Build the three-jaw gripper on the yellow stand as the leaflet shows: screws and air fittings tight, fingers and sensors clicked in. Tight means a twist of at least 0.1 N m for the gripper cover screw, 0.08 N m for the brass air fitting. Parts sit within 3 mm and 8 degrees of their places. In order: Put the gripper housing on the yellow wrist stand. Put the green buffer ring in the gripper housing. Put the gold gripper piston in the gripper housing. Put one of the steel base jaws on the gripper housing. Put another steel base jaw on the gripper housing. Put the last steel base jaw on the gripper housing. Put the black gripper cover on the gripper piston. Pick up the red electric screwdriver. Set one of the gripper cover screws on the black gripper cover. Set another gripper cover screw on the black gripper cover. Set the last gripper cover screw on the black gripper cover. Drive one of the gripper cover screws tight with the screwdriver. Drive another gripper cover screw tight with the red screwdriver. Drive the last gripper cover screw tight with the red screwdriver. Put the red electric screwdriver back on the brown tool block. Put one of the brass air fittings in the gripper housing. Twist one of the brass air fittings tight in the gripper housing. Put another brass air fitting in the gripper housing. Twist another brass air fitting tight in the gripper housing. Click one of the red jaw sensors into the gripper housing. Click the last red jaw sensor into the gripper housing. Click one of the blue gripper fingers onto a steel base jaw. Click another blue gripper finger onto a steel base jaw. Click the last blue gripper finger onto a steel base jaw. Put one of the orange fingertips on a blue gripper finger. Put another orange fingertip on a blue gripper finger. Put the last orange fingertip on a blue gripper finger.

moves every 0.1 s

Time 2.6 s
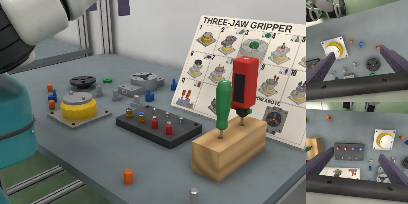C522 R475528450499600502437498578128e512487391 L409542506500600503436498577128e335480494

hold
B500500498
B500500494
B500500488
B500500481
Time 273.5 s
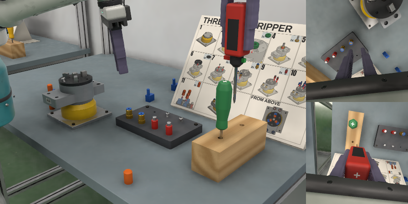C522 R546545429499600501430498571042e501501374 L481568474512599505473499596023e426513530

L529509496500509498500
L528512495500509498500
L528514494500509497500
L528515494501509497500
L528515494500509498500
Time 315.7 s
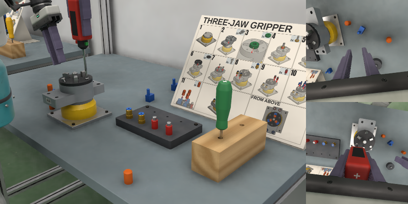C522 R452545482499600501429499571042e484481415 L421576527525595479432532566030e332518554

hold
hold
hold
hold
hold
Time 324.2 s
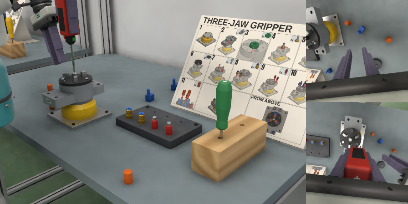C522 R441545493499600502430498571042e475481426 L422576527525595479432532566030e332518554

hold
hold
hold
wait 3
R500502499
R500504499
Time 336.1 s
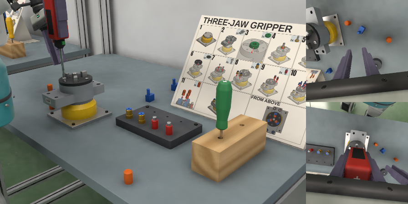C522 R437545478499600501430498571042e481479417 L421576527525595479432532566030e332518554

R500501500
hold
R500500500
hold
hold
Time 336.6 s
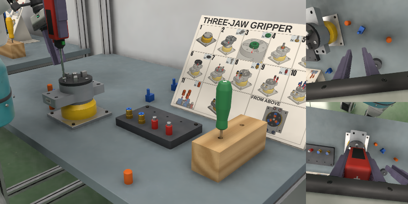C522 R437545478499600501430498571042e481479417 L421576527525595479432532566030e332518554

hold
hold
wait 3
R501500501
hold
hold
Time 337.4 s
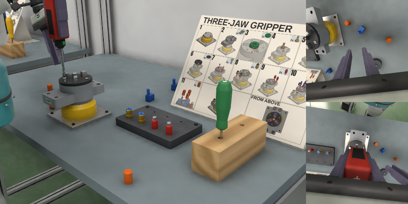C522 R438545479499600501430498571042e481479417 L421576527525595479432532566030e332518554

hold
hold
hold
R501500501
hold
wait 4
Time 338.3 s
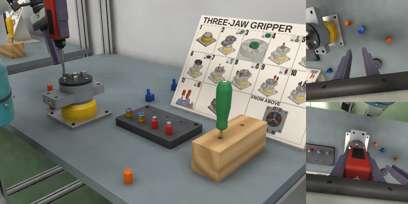C522 R438545479499600501430498571042e481479418 L421576527525595479432532566030e332518554

hold
R500501500
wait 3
R500500500
R501500500
hold
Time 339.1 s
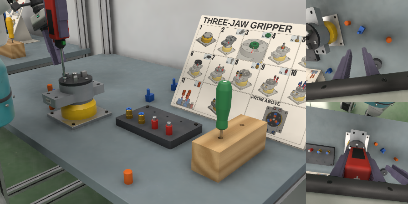C522 R438545479499600501430498571042e481479417 L421576527525595479432532566030e332518554

hold
R501500500
R501500499
hold
hold
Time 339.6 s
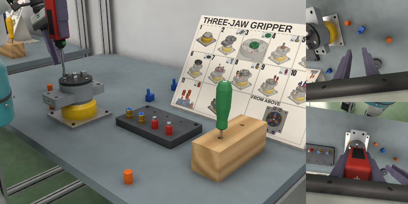C522 R438545478498600501430498571042e481479417 L421576527525595479432532566030e332518554

R500499499
hold
R499500500
hold
hold
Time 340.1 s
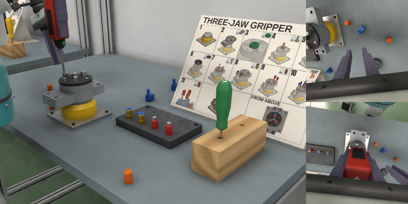C522 R438545478499600501430498571042e481479417 L421576527525595479432532566030e332518554

R499500500
hold
R499500500
hold
R499500501
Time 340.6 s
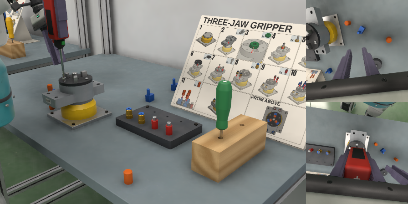C522 R437545478499600501430499571042e481479417 L421576527525595479432532566030e332518554

hold
hold
hold
hold
hold
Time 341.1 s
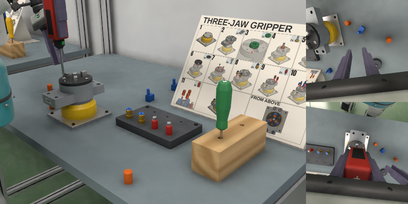C522 R437545478499600501430498571042e481479418 L421576527525595479432532566030e332518554

hold
hold
hold
R500501499
hold
hold
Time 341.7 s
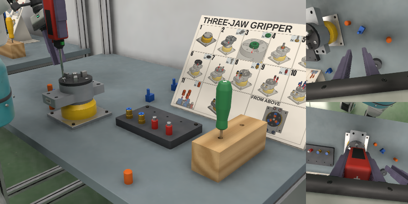C522 R437545478499600501430498571042e481479417 L421576527525595479432532566030e332518554

R501501500
hold
hold
hold
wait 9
R501501500
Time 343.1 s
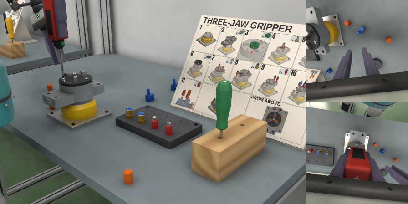C522 R437545478498600501430498571042e481479417 L421576527525595479432532566030e332518554

hold
R502501500
R502500500
hold
hold
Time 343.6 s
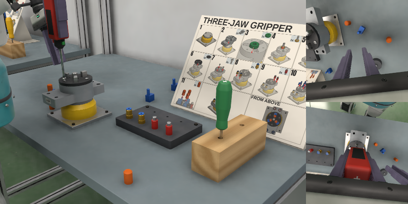C522 R438545478499600501430498571042e481479417 L421576527525595479432532566030e332518554

R501501500
R502500500
hold
hold
R501500500
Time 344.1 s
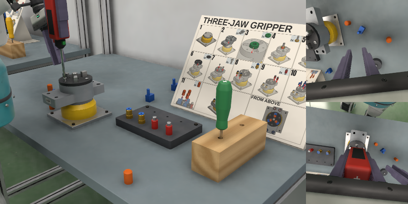C522 R438545478499600501430498571042e481479417 L421576527525595479432532566030e332518554

hold
R502501500
hold
R502500500
hold
